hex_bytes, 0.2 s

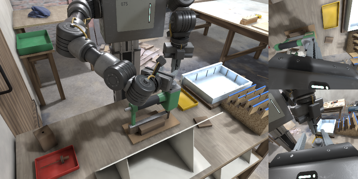R 134 380 607, 55 17 82, 83 0 -56, 51. L 175 418 669, 0 100 0, 100 0 3, 3. Base. Camera 687, 0 61 79, 100 -1 0

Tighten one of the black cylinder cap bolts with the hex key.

8008008008008008008A680280A8017FF805D63FFF800800800
